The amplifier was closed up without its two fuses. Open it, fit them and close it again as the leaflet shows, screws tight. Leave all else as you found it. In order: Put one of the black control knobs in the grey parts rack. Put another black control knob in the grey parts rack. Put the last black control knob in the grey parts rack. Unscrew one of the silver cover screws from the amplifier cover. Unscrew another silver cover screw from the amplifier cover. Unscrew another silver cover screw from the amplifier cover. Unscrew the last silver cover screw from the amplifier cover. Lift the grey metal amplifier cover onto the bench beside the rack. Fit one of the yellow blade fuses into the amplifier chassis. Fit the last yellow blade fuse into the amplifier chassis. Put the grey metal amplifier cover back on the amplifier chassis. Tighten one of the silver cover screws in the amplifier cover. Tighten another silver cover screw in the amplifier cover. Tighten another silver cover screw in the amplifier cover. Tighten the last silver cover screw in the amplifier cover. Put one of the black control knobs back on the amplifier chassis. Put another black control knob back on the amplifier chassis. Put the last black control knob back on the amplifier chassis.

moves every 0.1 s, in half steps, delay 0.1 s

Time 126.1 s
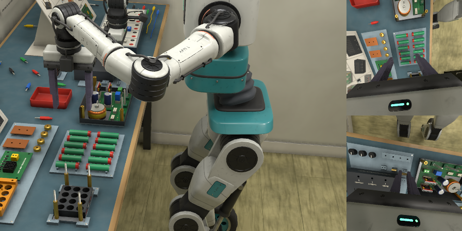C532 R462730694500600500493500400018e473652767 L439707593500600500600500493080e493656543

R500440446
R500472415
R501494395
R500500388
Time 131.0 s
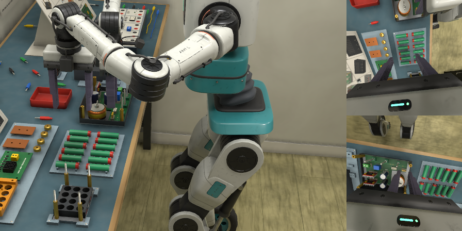C532 R462726635500600500493500400027e464651709 L439707593500600500600500493080e493656543

R501464577e491470574
R501486599
R502498610
R504504613
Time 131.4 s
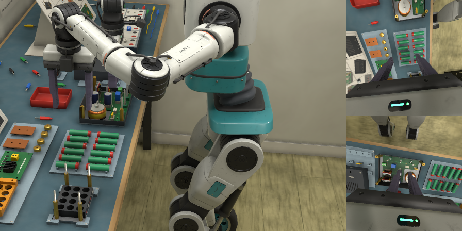C532 R462718653500600499493499400027e463645725 L439707594500600500600500493080e493655543

R504504613
R502504612
R502504612e534498606
R504504613e543496602
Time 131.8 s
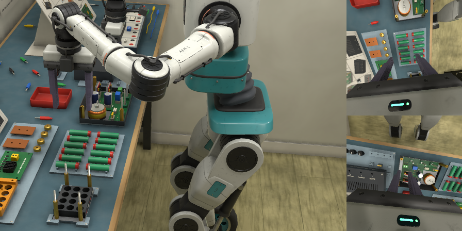C532 R462719677500600499493499400027e466646750 L439707593500600500600500493080e493656543

R503506608e551498598
R501520598
R501534581
R502550548
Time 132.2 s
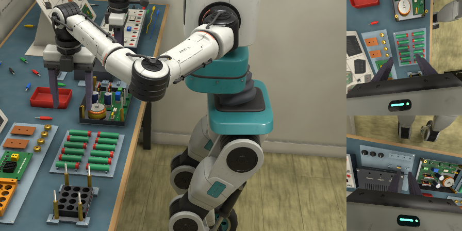C532 R463722700500600499493499400027e477646772 L439707594500600500600500493080e493656543

R500556516
R499538504
R500512500
hold
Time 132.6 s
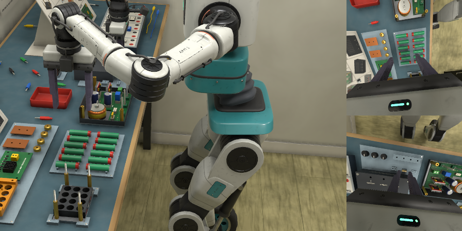C532 R463731704500600500494500400027e480651776 L439707593500600500600500493080e493656543

hold
R500522500
R500542500
R500542500
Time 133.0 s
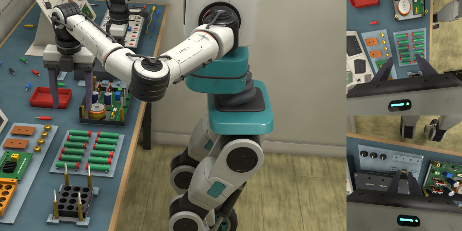C532 R463734704500600500493500400027e480652776 L439707593500600500600500493080e493656543

R500532500
R500518500
R500506500
hold
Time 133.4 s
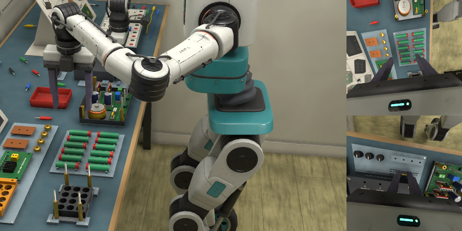C532 R463740704500600500493500400027e479656775 L439707593500600500600500493080e493656543

hold
R500500500500500500473
hold
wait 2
R500496500
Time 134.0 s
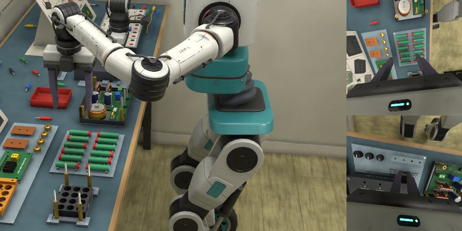C532 R463740704500600500493500400018e479656775 L439707593500600500600500493080e493656543

R500484500
R500466500
R500442500e503466503 Le500498500
R501424496e503456505
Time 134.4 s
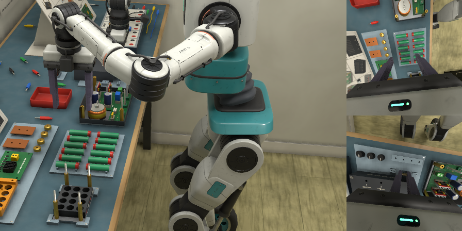C532 R463736704500600500493500400018e479655776 L439707593500600500600500493080e493656543

R500420484e493458488
R499428465
R499458434
R500486405
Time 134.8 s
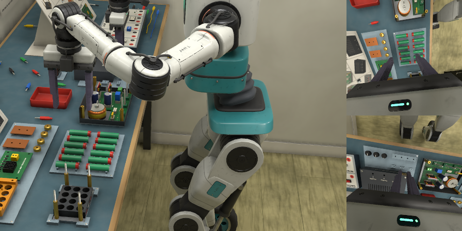C532 R463719700500600500493500400018e478646773 L440707594500600500600500493080e493655543

R500500390
R500500388e456492393
R500500388
R500500390
